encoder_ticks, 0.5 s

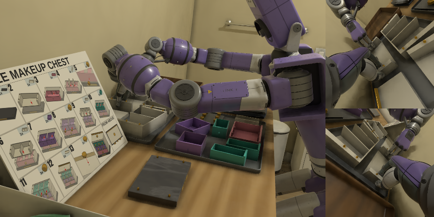R joints 121 26 -72 57 104 -72 -67, 684 -90 36, 21 -1 -98, 1 100 0, 6, tips 15 37 124, 21 58 125, 5 58 125, -12 58 122. L joints 112 17 -43 52 81 -86 -70, 689 78 37, 21 -1 -98, 3 100 0, 6, tips 16 -36 124, 22 -56 126, 5 -57 125, -13 -57 122. Torso joints 229. Base. Camera 227 1175 426, 24 -92 -32, -96 -28 9
3426,2348,1232,2701,3230,1230,1288,6,15,37,124,21,58,125,5,58,125,-12,58,122,3318,2241,1554,2643,2967,1073,1253,6,16,-36,124,22,-56,126,5,-57,125,-13,-57,122,229,0,0,2048

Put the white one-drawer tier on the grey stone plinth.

3439,2347,1237,2701,3229,1217,1299,0,20,72,105,19,35,114,5,46,119,-12,52,119,3332,2239,1557,2642,2967,1062,1264,0,20,-73,103,19,-32,114,5,-46,119,-12,-49,120,229,0,0,2048
